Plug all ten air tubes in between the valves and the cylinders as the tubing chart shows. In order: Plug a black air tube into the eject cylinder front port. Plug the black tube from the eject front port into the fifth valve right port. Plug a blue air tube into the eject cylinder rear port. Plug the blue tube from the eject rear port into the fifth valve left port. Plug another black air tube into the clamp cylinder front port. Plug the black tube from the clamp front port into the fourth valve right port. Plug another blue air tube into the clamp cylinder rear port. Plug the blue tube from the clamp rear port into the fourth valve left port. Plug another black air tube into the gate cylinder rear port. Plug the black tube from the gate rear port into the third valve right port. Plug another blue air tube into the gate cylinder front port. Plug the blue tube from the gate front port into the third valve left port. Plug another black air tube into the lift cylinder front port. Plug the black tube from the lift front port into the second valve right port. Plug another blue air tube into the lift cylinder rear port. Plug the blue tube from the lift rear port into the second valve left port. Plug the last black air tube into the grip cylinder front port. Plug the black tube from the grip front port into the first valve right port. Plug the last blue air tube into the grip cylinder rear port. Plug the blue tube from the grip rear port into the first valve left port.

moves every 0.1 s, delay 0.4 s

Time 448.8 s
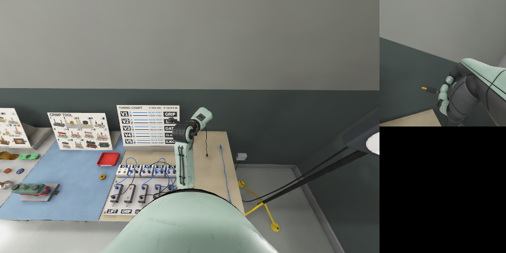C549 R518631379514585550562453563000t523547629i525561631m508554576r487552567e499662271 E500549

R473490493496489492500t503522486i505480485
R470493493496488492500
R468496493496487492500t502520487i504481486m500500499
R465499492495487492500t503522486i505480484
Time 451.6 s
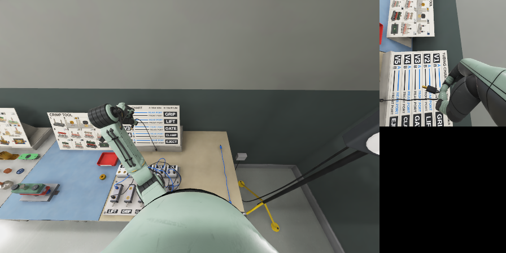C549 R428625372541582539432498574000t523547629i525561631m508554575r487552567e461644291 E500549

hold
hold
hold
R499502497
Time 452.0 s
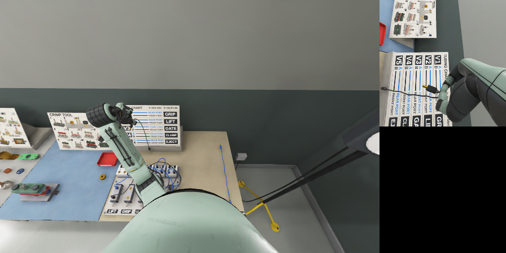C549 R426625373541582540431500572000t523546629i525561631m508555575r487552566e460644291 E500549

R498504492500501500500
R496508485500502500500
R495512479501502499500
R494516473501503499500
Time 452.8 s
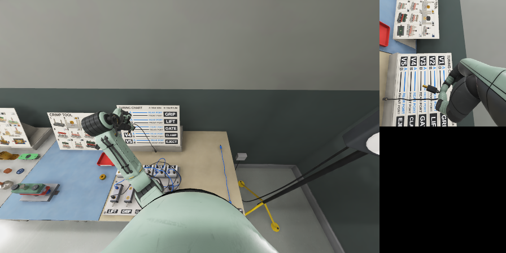C549 R424629365543581539433500574000t523546629i525561631m508555575r487552567e460647286 E500549

R492525463502502495500t503523485i505479484
R493528464502502494500i505478483
R493530466501502493500
R493531468501501491500t503523485
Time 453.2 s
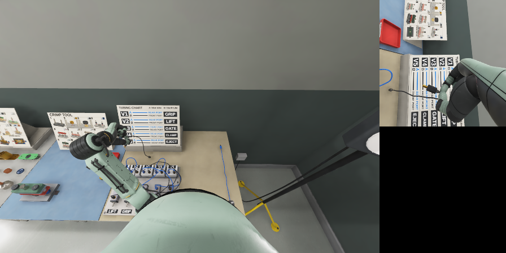C549 R421638350547579539436500577000t523547629i525561631m508555575r487552567e462653273 E500549

R494533469502501489500
R495536471503501487500
R495536473504500486500
R494533473505499487500
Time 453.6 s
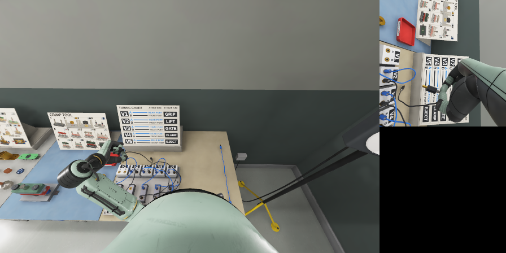C549 R418651334556573540438504579000t523547629i525561631m508555575r487552567e466658261 E500549

R493528472507497489500
R492518469508495493500
R491508466509494497500
R491504467509494500500
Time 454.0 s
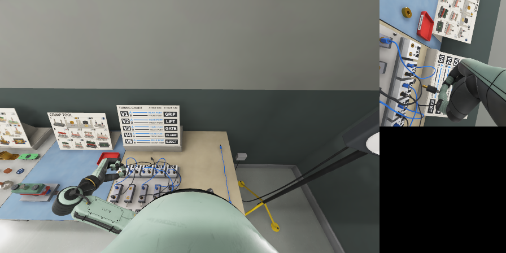C549 R416666321569557544440511579000t523547629i525561631m508555575r487552567e471661253 E500549

R492504471507494501500
R495508481504496501500
R497510490502498501500
R499509496
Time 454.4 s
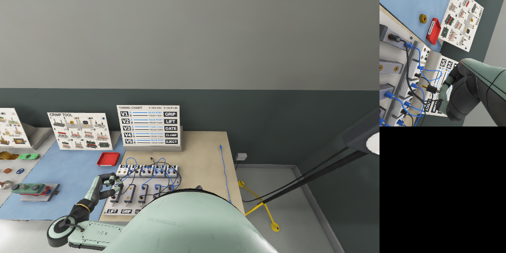C549 R412672307570544556435506576000t523547629i525561631m508555575r487552567e475662246 E500549

R500507499t503522486i505480484
R501504500500500500500t502518489i504483488m500500499r500500499
Rt501514492i503487491m500500498
R500500500t501512494i503489493m500500499
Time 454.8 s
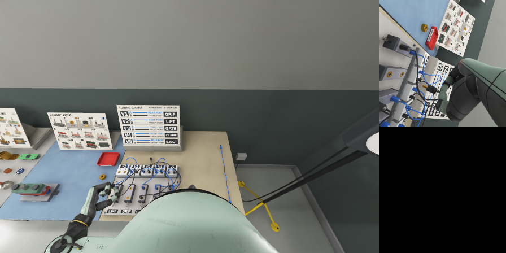C549 R409675300566541563431500572000t523547629i525561631m508555575r487552567e478663243 E500549

hold
Rt501512493m500500501r500500501
R500499503
R501499506i503488492m500500501
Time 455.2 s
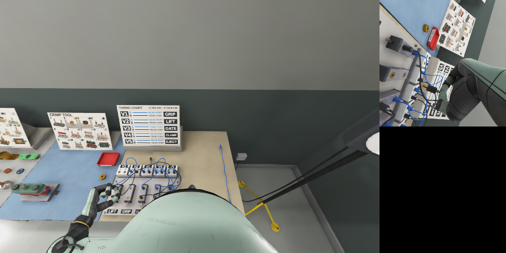C549 R410677300566541563431500572000t523546629i525561631m508555574r487552566e479663243 E500549

R502499509
R502500511
R502506508
R501513504
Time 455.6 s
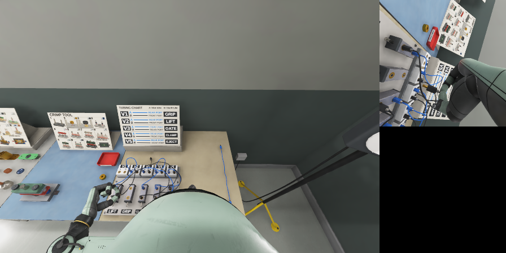C549 R410676301566541563431500572000t523546630i525561631m508555574r487552567e479663243 E500549

R501518502
R501520501
R501519499
R501518498
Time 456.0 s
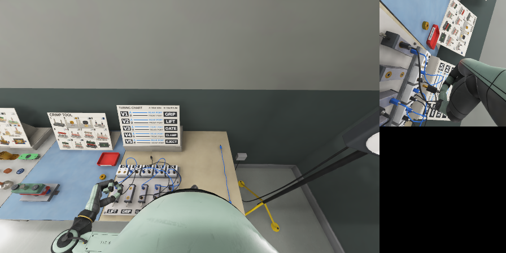C549 R410678305566541563431501572000t523546630i525561631m508555575r487552567e479663244 E500549

R501518497
R501517496
R501513497
R501509498
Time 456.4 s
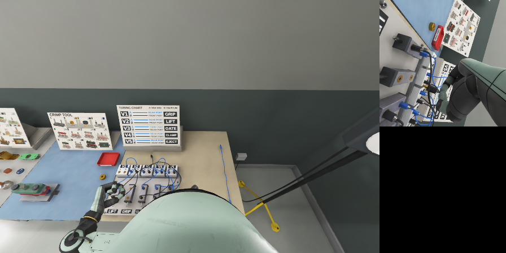C549 R411687305566541563431500572000t523546630i525561631m508555575r487552567e481664244 E500549

hold
hold
R500500500
hold
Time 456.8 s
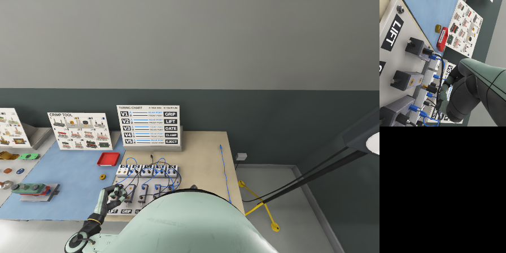C549 R411693304566541563431500572000t523546630i525561631m508555575r487552567e481664244 E500549

R500501500
R500508498
R500514496
R500512496
R500508498
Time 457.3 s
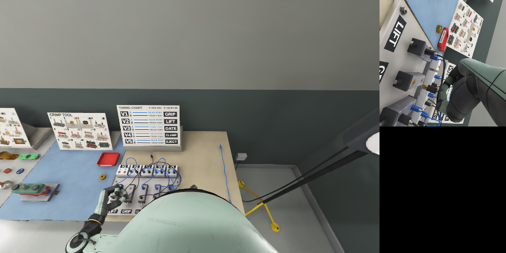C549 R411694303566541563431500572000t523546630i525561631m508555575r487552567e481664244 E500549

R500505500
R500504501
R500504500
hold
